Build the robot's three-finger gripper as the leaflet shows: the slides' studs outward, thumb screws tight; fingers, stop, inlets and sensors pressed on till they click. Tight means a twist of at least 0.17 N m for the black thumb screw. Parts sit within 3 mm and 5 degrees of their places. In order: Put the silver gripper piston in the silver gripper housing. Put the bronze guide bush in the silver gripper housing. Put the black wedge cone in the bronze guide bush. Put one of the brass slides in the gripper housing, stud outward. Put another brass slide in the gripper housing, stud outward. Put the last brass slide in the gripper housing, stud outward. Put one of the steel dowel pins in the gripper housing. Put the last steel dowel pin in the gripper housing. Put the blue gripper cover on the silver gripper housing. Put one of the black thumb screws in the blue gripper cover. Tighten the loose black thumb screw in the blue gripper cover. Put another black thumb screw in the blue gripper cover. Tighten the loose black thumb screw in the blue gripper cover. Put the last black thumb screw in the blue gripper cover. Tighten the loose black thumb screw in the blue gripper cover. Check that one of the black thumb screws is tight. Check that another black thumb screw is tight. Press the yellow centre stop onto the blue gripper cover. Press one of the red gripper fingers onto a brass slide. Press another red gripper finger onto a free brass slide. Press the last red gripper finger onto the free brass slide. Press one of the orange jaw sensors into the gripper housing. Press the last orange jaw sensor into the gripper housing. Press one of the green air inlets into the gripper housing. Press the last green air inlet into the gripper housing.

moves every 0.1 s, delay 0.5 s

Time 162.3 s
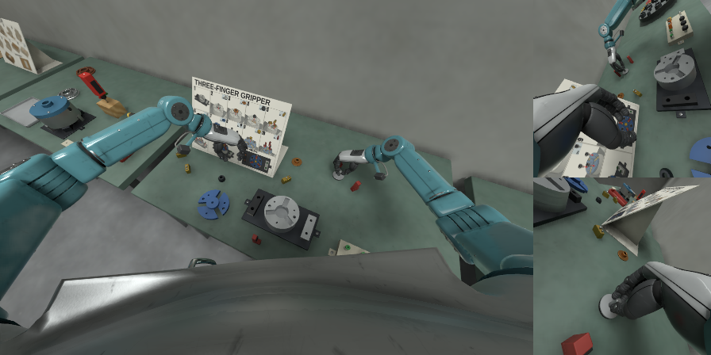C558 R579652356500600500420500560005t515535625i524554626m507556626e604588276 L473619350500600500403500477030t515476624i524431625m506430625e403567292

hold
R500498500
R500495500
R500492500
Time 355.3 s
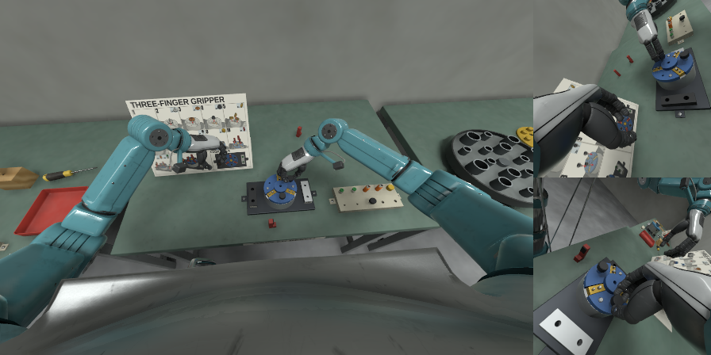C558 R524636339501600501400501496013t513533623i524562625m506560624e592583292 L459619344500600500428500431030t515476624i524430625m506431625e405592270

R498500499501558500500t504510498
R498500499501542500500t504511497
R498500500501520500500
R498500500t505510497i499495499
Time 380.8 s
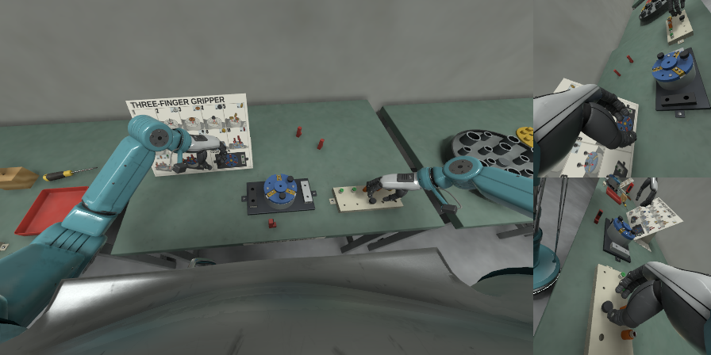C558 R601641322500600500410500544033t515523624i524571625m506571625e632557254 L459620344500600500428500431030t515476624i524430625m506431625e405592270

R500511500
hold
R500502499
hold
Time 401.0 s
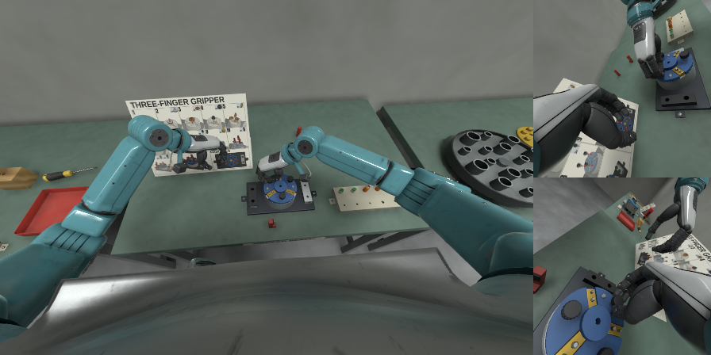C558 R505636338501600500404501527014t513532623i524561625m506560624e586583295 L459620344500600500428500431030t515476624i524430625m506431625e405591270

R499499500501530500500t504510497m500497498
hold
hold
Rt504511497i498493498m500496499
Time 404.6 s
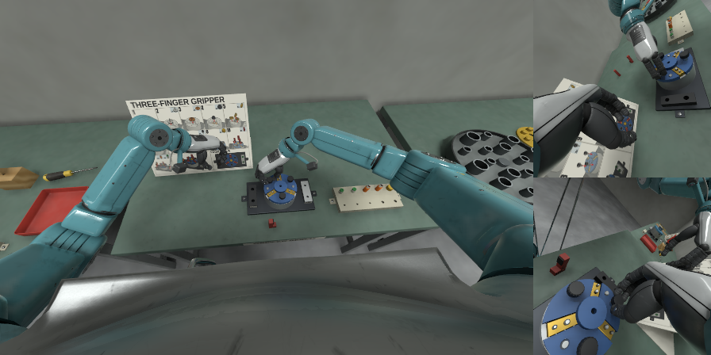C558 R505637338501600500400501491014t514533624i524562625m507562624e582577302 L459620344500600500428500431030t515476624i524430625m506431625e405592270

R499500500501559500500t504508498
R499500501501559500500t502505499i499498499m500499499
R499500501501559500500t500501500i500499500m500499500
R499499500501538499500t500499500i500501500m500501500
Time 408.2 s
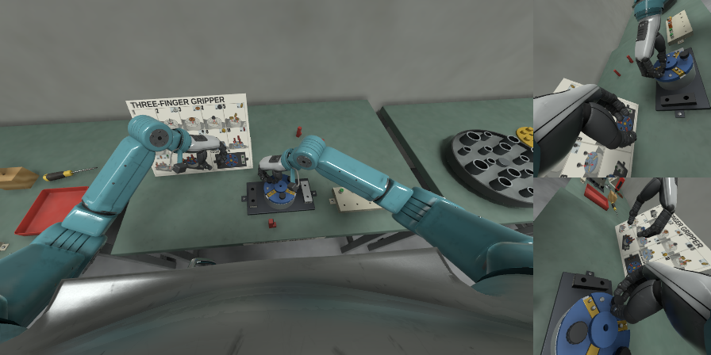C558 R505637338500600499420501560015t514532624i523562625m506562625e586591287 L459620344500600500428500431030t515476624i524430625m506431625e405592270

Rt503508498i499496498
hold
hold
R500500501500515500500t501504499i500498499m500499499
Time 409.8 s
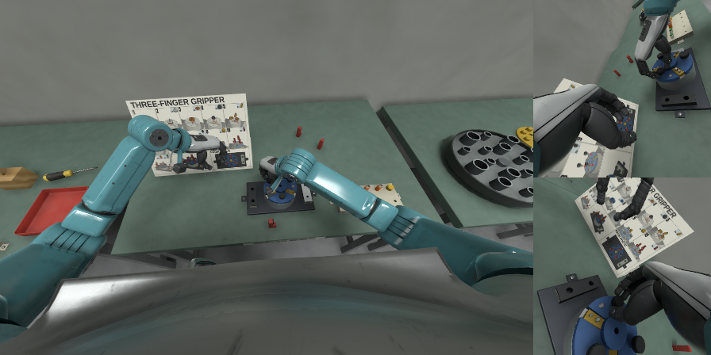C558 R505637338501600500439501579024t515527624i524566625m506566625e579599280 L459620344500600500428500431030t515476624i524430625m506431625e405592271

R499499501500443500500
R499499500500442500500t500505500i500496500m500496500
R499499500499442500500
R499499500499442499500t500505500i500496500m500496500
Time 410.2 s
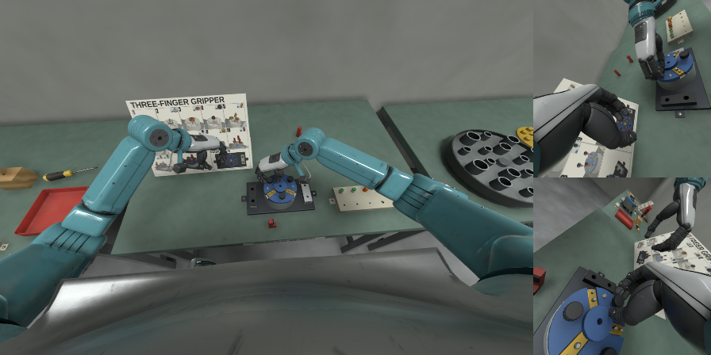C558 R505637338501600500401501511025t515527624i524567625m506567625e586586293 L459620344500600500428500431030t515476624i524430625m506431625e405592270

R499499499500442499500t500502500i500499500m500499500
R500499499500463499500t500508498i500497499m500498499e455477506
R500499499500507499500t501515495i499494498m500495497
R501500500500542499500t501517494i499494498m500494497
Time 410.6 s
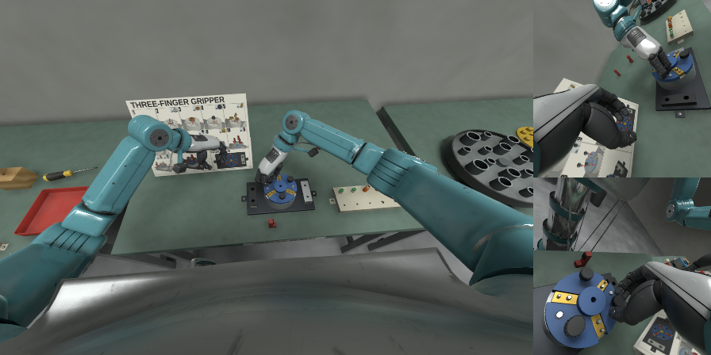C558 R505637338500600501425500434022t515529624i524565625m506565625e571578304 L459620344500600500428500431030t515476624i524430625m506431625e405592270

R501500499500556500500t501516495i499493498m500494498e567519493
R500499499500558500500
R500499499500558501500
R500500499500558501500
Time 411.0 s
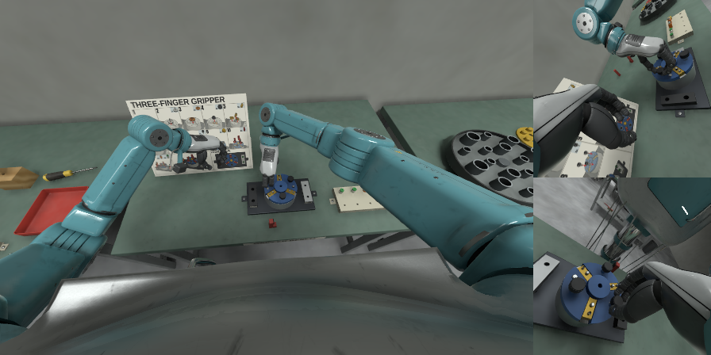C558 R505636338500600501476500403017t516531624i524563625m506562625e547568309 L459620344500600500428500431030t515476624i524430625m506431625e405591270

R499500499500558501500t504513496e539521471
R499499499500557502500t504512497i499495499m500495499e522535462
R499499499500557501500t504511497m500496499e508539459
R499500500500557501500t504511497i499496499
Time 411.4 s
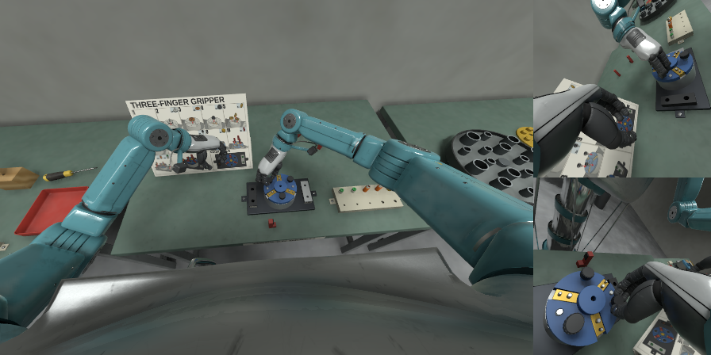C558 R505637338501600501415502448014t514533624i524562625m506562624e571574307 L459620344500600500428500431030t515476624i524430625m506431625e405592270

R499500500501558501500t504509498m500497499
R499500500501558500500t504508498i499496499
R499500500501559500500t503507498i499497499
R499500500501559500500t502505499i499498500m500499500
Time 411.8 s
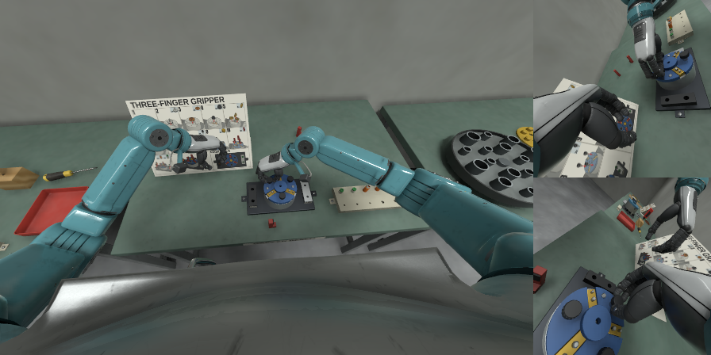C558 R505636338501600500404501527014t514532624i524562625m506562625e587584295 L459620344500600500428500431030t515476624i524430625m506431625e405591270

R499500501501559500500t500501500i500499500m500499500
R499500500500541499500t500499500i500501500m500501500
R499500500500499499500i500502500m500502500
R500500501501462499500t501499500i500503500m500502500e539493510
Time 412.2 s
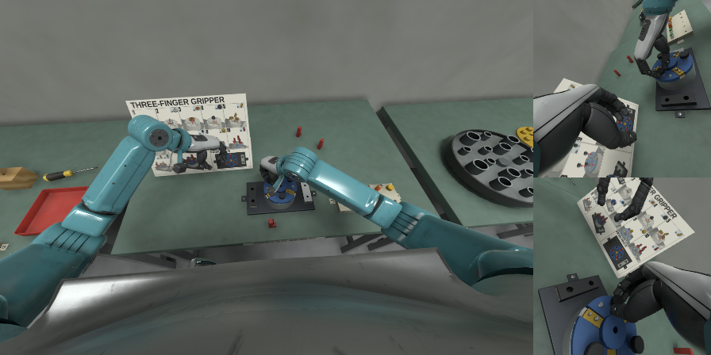C558 R505637338500600499454501589015t515532624i524562625m507562625e581597281 L459620344500600500428500431030t515476624i524430625m506431625e405592270

R501500500501445500500t500498500i500503500m500502500
R501500500500442500500t500497500m500503500
R500500500500442500500m500502500
R501500501500443500500t500498500i500501500
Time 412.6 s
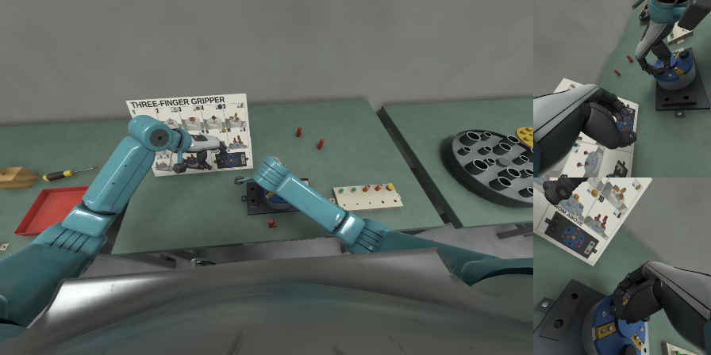C558 R505637338499600499517501599018t514530625i524563625m507563625e561604274 L459620344500600500428500431030t515476624i524430625m506431625e405592270

R501500501499444501500i500501500m500501500
R501499502499445501500
R500499502499446501500i500501500
R500499502499445500500
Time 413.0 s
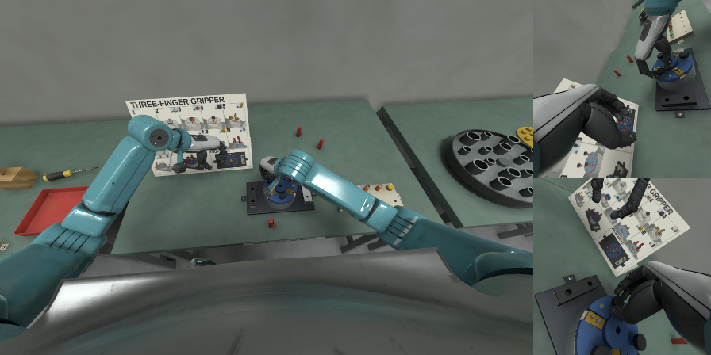C558 R505637337501600500443500582023t515528625i524566625m507566625e579599280 L459619344500600500428500431030t515476624i524430625m506431625e405592270

R499499501500444500500
R499499501500442500500t500504500i500497500m500497500
R499500500499442500500t500506500i500495500m500495500
R499499500499442499500t500505500i500495500
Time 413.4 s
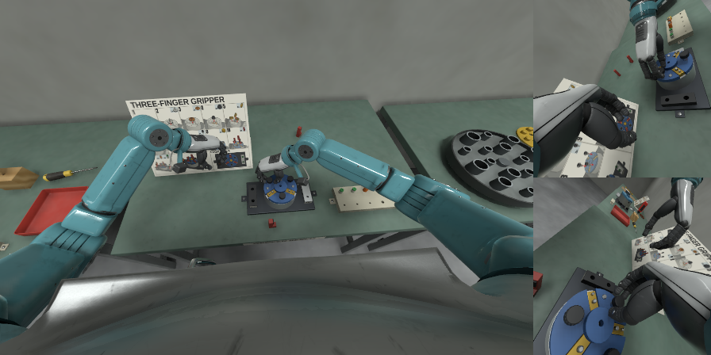C558 R505637337501600500401501516025t515527625i524567625m507567625e587586292 L459619344500600500428500431030t515476624i524430625m506431625e405592270

R499499499500442499500t500503499i500499500m500499500
R499499499500452499500t500508498i499497499m500498499e440473506
R500499500500493499500t501513496i499495498m500496498
R500499500500534499500
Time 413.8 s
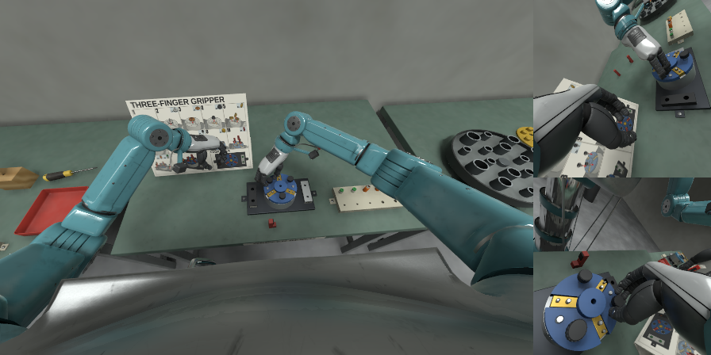C558 R505637338500600501421501439023t515528625i524566625m507566625e573578304 L459619344500600500428500431030t515476624i524430625m506431625e405591270

R501500499500554499500e566518495
R500500499500557500500t500507497i499498499m499498499
R499500499500558500500t501508498i499497499m499497499
R500499500500558501500t502510497i499496499m500496499
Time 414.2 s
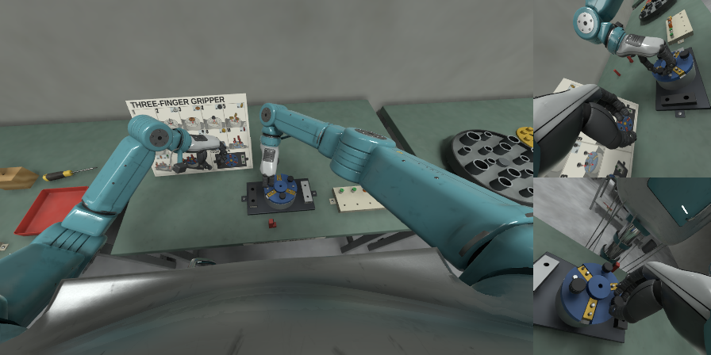C558 R505637338499600500479500402017t516531624i524562625m507563625e548568309 L459619344500600500428500431030t515476624i524430625m506431625e405592270

R500499500500556501500t502515495i499494498m500495498
R499499499500555502500t502515495m500494498e528526469
R499499500500555501500i499492498m500493497e512538461
R499499500500555501500i499493499m500494498
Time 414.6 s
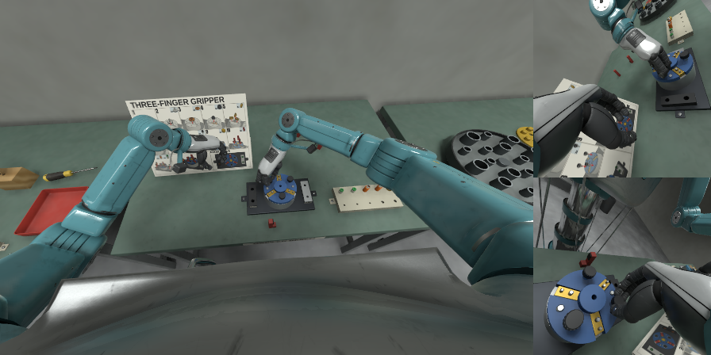C558 R505637338501600501418501443015t515532624i524562625m506563624e569574307 L459619344500600500428500431030t515476624i524430625m506431625e405592270

R499499500500556500500e488533467
R499500501500557500500t502514496
R499500501501558500500t503512497i499494498
R500499501501556500500t502511497i499495498m499495498
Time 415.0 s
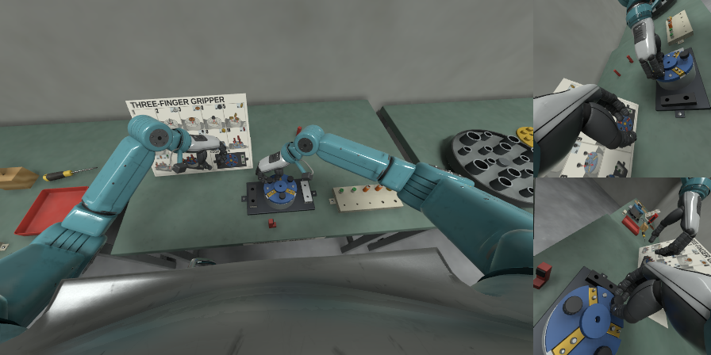C558 R505637337501600500402501521014t515533624i523562624m506562624e587581297 L459620344500600500428500431030t515476624i524430625m506431625e405591270

R500499500500538499500t502511497i499496498m499497499
R500500500500516499500t502510497
Rt502507498i499497499m500498499
Ri500498499m501499499
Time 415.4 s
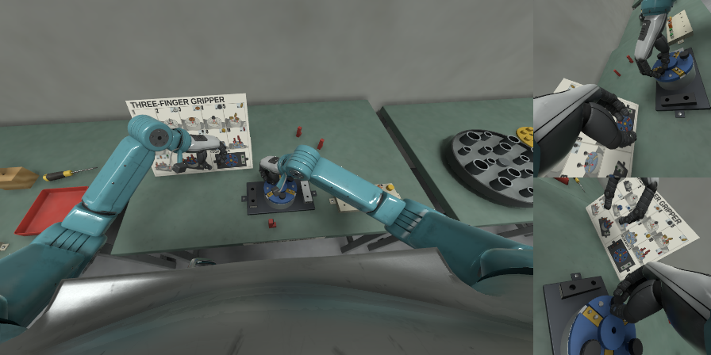C558 R505636338500600499447500585015t515532624i524562625m507562625e583596283 L459619344500600500428500431030t515476624i524430625m506431625e405592271

hold
R500500501500502499500t500504499i500498500m500499500
R500501501500504500500t500501500i499500500m499499500
R500501501500504500500t500499500i499501500m499500500
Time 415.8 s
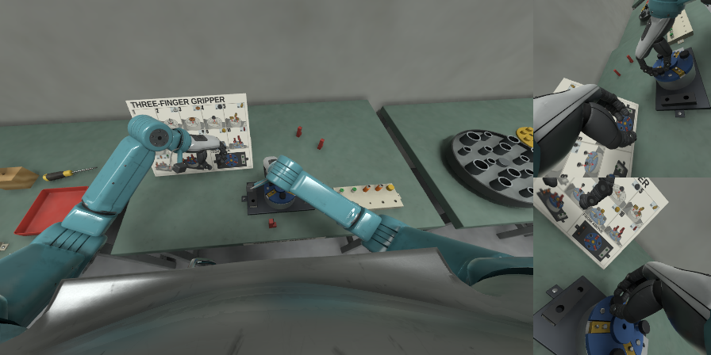C558 R505636337499600500489500599015t516532624i524562625m506562625e570602276 L459619344500600500428500431030t515476624i524430625m506431625e405592270

R500502500500499500500t500499500i500502500m500502500
R500502500500506500500t500498500i500503500m500503500
R500501500500529500500t500498500i500503500m500504500e471504496
R499500500500528500500i500501500m500502500
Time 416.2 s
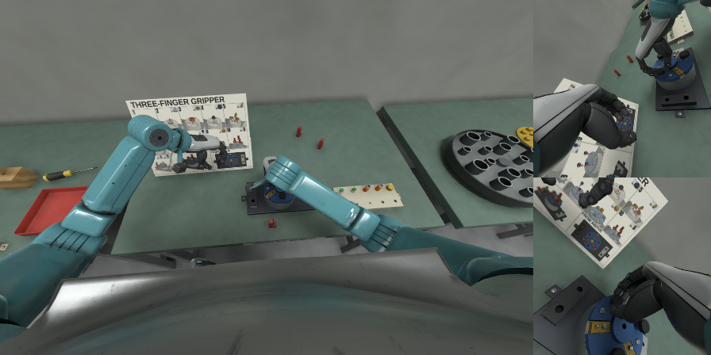C558 R505636338500600500491500600016t516531624i524563625m506562625e570603276 L459619344500600500428500431030t515476624i524430625m506431625e405592271

R498500499500492499500t500499499
R500501500500458499500i500501500m500501500
R502500500500444500500t500499500e553483517
R501500499499442500500
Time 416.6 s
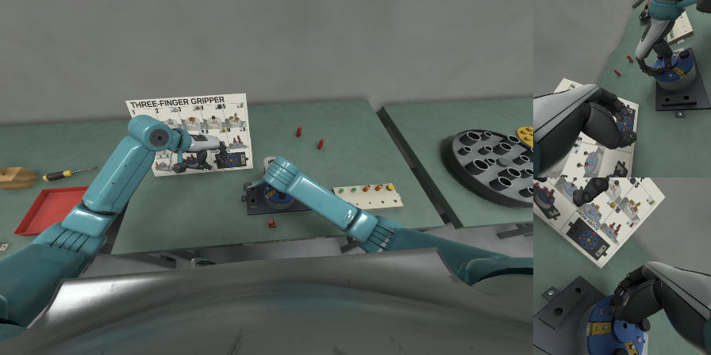C558 R505637338499600500501500600021t516529625i523565625m506564625e568603275 L459619344500600500428500431030t515476624i524430625m506431625e405592270

R499500499499442500500m501501501
R499500500499442501500t499499500
R502499501499443501500
R503499501499445501500
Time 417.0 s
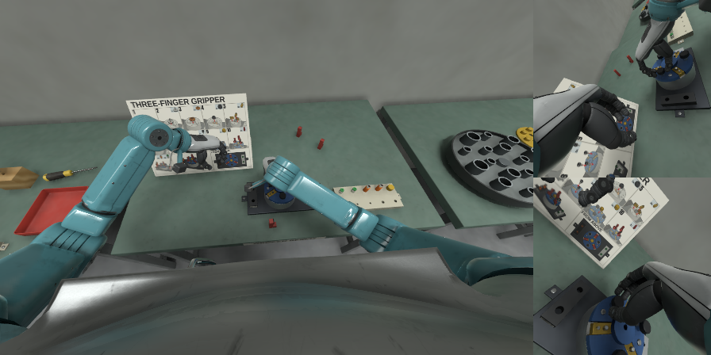C558 R505637338501600500481500598024t516527624i523566625m506566625e569603276 L459619344500600500428500431030t515476624i524430625m506431625e405592270

R501500501499445501500
R500500501499444501500
R499500500500443501500
R499500500500442501500t499503500i500498500m500496499
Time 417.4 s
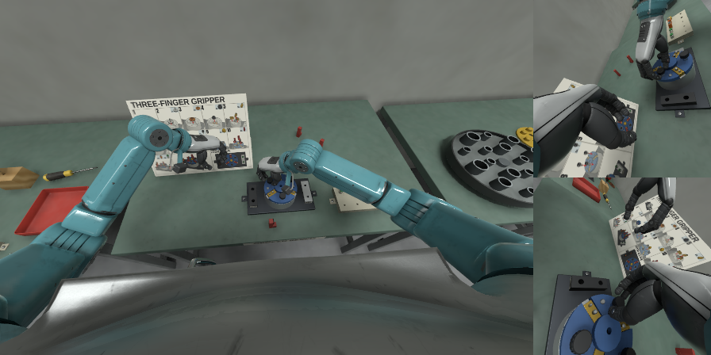C558 R505637338501600500414501551024t516528624i523567625m507567625e586592287 L459620344500600500428500431030t515476624i524430625m506431625e405592271

R499499500499442500500t500504500i500496500m500494499
R499499499499442500500m500495500
R499499499499442500500t500504500i500496500
R500499499500455499500t500503499i500500499m500499499e444474506
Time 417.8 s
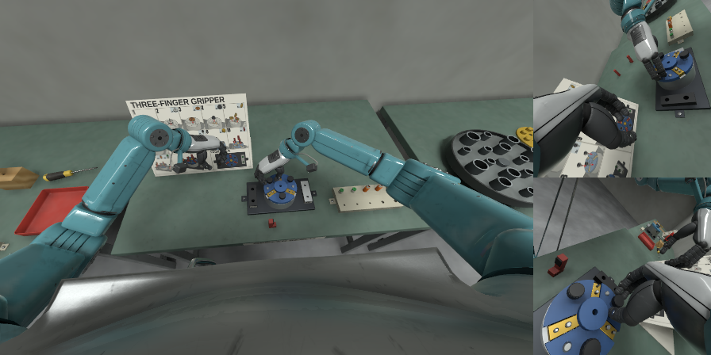C558 R505637338501600500403501475026t516526624i523567625m507567626e582581299 L459620344500600500428500431030t515476624i524430625m506431625e405592270

R500499500500497499500t501513496i499496498m499495497
R500499501500536500500t502521492i499493497m499492495
R501500500500554500500i499492498m499492497e568518495
R501499499500558500500t502520493i499491498m500492497
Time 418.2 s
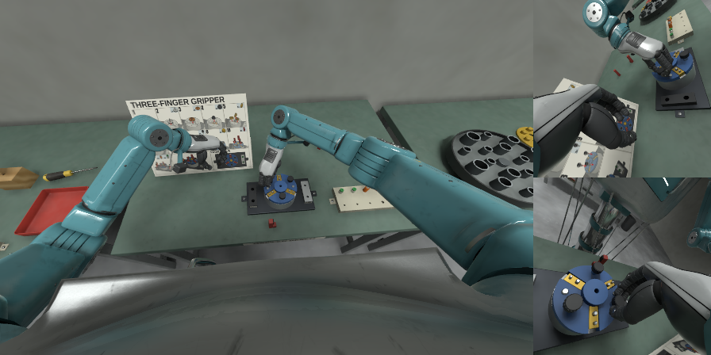C558 R505637338500600500454500411019t515529624i523563625m507563625e559573308 L459620344500600500428500431030t515476624i524430625m506431625e405592270

R500499499500558501500t503520493i499490497m500490496
R500499499500558501500m500490496
R500499498500558501500t503519494m499491497e542520472
R499499498500557502500t503517495i498492498m499492497e526534462
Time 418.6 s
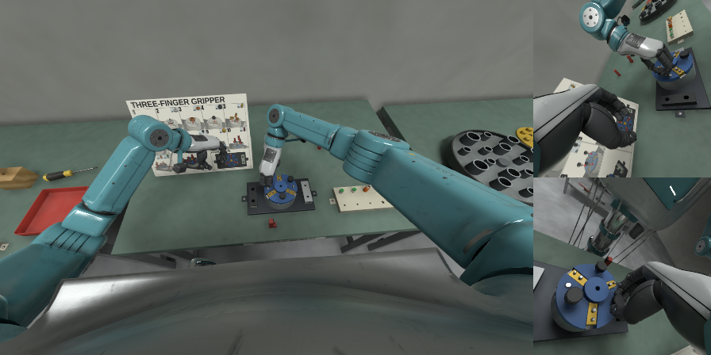C558 R505637338500600501446501416014t515532623i523562624m506561624e555570310 L459620344500600500428500431030t515476624i524430625m506431625e405592270

R499500499500557501500t504516495i498493498e510540458
R500500500500557501500t504514496i499494499m500494498
R499500500501557500500t504512496i499495498
R499500500501557500500t503511497m500495498
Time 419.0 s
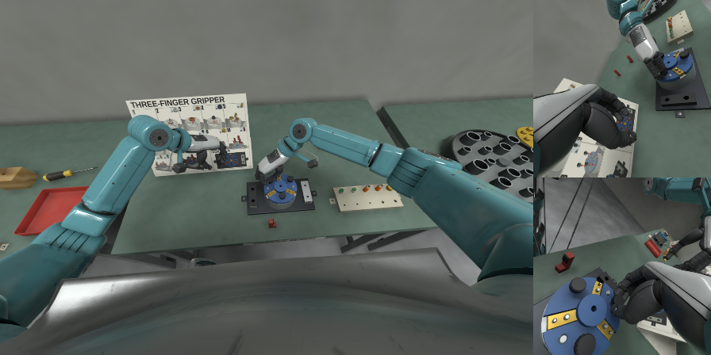C558 R505637338502600500401502483014t514533623i524561624m507561624e581576303 L459619344500600500428500431030t515476624i524430625m506431625e405592270

R499500500501558500500t503510497i499495498
R499500500501559500500t502507498i499497499m500497499
R499500500501559500500t500502500i500499500m500499500
R500499500501548500500t499500500i500501500m500501500
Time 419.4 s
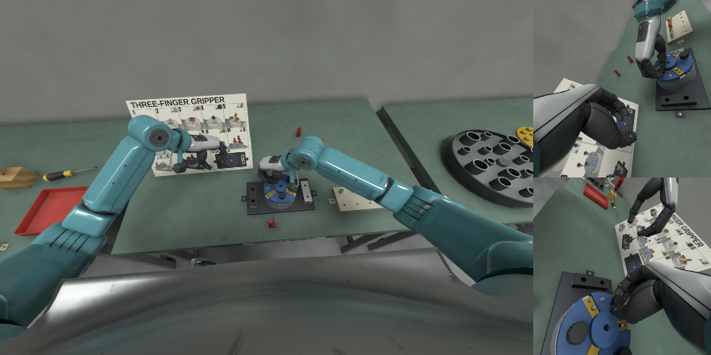C558 R505637338500600499420501560014t515532624i524562625m506561624e587590288 L459620344500600500428500431030t515476624i524430625m506431625e405592271

R500500500500507499500t500499500i500502500m500502500
R499500500500466499500t501499500i500502500m500502500
R500500500500446499500t501498500i500503500m500503500e551487516
R501500500500443500500t500498499i500502500
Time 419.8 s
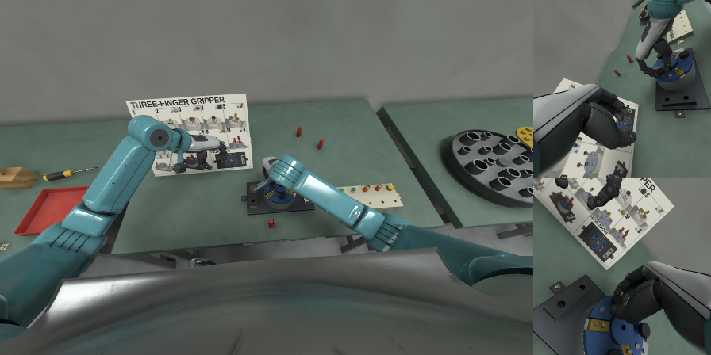C558 R505637338499600500491500600015t515531624i523562624m506561624e572602277 L459620344500600500428500431030t515476624i524430625m506431625e405592271

R500500500500442500500i500501500m500502500
R500500500500442500500t500498500i500501500m500502500
R500499501500443501500i500501501
R501500501499445501500m500502501
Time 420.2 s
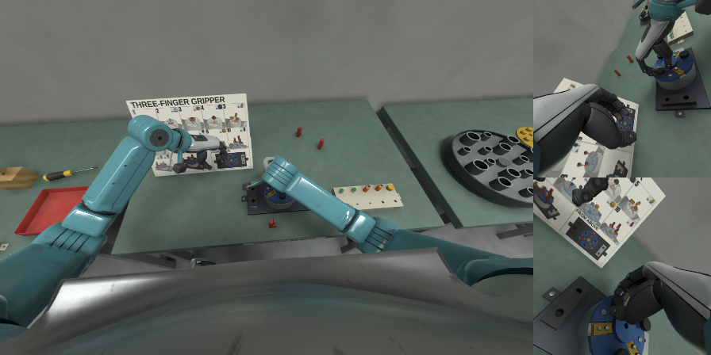C558 R505637338500600500486500599019t515529624i524564625m506563625e567603275 L459620344500600500428500431030t515476624i524430625m506431625e405592270

R501500502499445500500t500499501i500501501
R500500501499445500500t500501500i500498500m501499500
R499500501499443501500t500504500i500494500m501495500
R499500500499445501500t500505500
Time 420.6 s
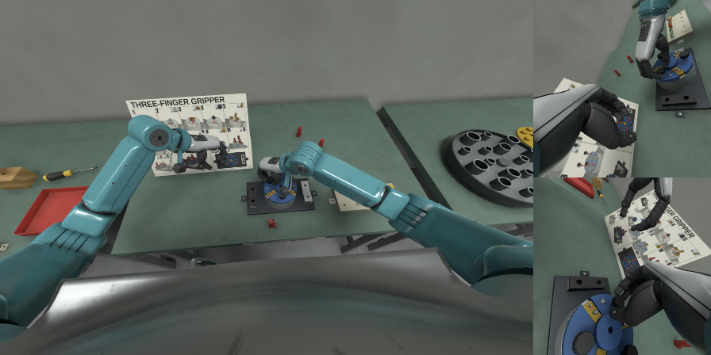C558 R505637337501600501417501556023t515528624i524566625m506566625e585593285 L459619344500600500428500431030t515476624i524430625m506431625e405592271

R499499500499463501500i500495500m500495500
R499499500500487500500t500504501i500500499m499500500
R500500500500518499500t500507498i499495498m499496498
R501501500500542499500t501517494i498491497m499492496
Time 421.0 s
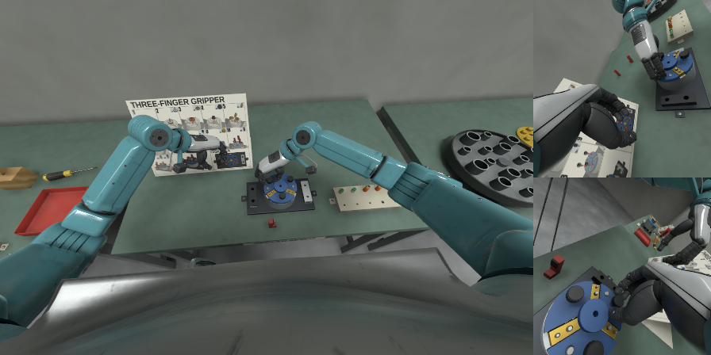C558 R505637338501600500402501481024t515527624i524566626m506566625e583582298 L459619344500600500428500431030t515476624i524430625m506431625e405592270

R500501499500554500500t502521492i498488497m500490496
R500500499500555501500t503518493e532521470
R500500500500555501500t503518493m500490496e519526467
R500500500500555500500t505517494
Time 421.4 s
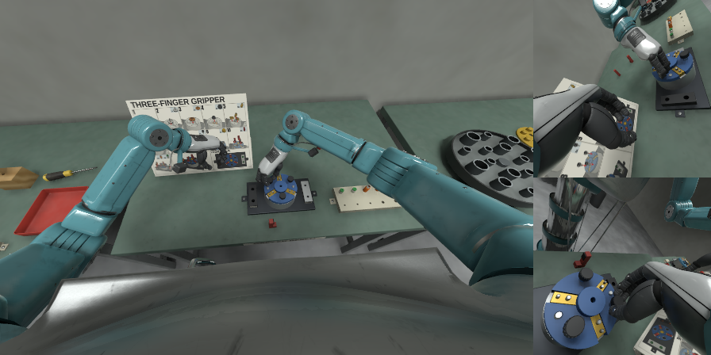C558 R505637338500600500417500445017t516530625i524562625m506563626e571578304 L459619344500600500428500431030t515476624i524430625m506431625e405592270

R500500500501556500500i498491497m499491497
R500500501501557500500t508516495i498492497
R501500501501558500500t510515496
R501500501500559500500t511514496i498494498
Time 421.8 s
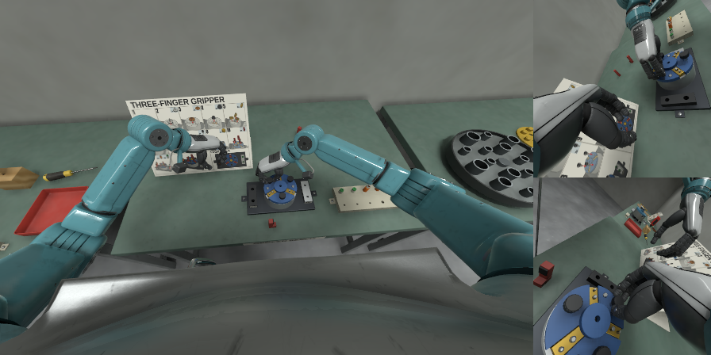C558 R505637338501600500401501517014t513532624i524560625m506562625e585584295 L459619344500600500428500431030t515476624i524430625m506431625e405591270

R502499501501543500500t512514496m500491496e465514486
R502500501501520499500t511513496
R502500501t509513496m500491496
Ri499495498
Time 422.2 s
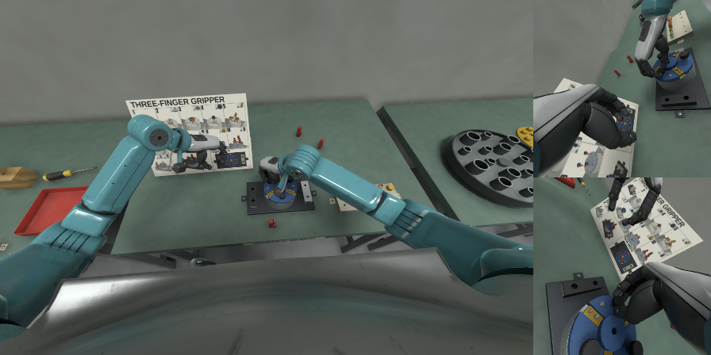C558 R505637337500600499443500582013t509533623i524559625m506562625e583596282 L459619344500600500428500431030t515476624i524430625m506431625e405591271

Rt509513496
R502500501500507499500t506508498i499497499m499494498
R502500501500528500500t501502500i499499500m500499500
R502500501500534500500t499499500i499501500m500501500
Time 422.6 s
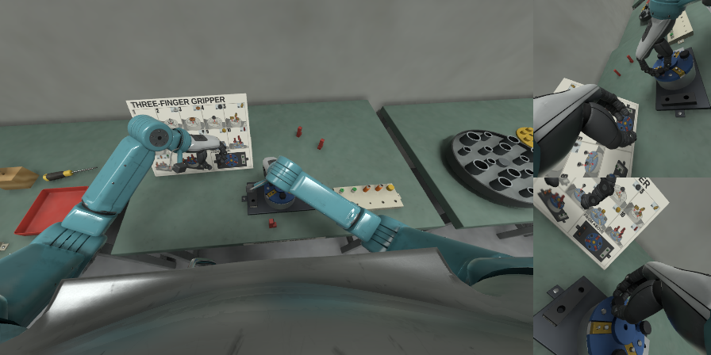C558 R505637337499600500489500599013t512532624i524559625m507562626e570603276 L459619344500600500428500431030t515476624i524430625m506431625e405591270

R500501500500501499500t499499500i499500500m500503501e500499502
R500501500500463499500t500499500i500501500m500503500
R501500500500445500500t500498500i500502500m500503500
R500500500499441500500t500497499i500504499m500504499
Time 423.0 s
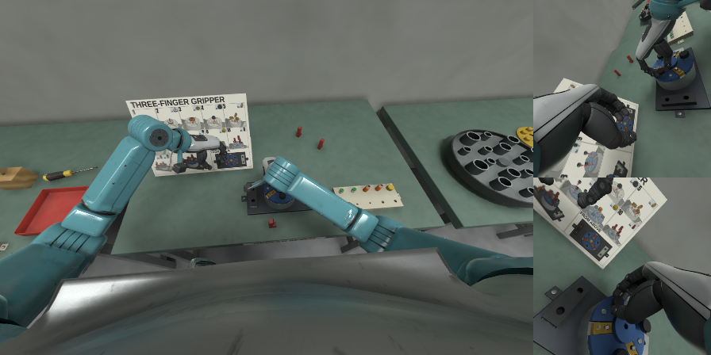C558 R505637338500600500497499600014t513532624i525560625m506562626e569603276 L459619344500600500428500431030t515476624i524430625m506431625e405592270

R499500499499441500500m500503500
R499500499499442501500t503505501i500499500m500494500
R500500500499443501500t503503501i500502501m500495500
R501499501500449502500t502503501m500494500
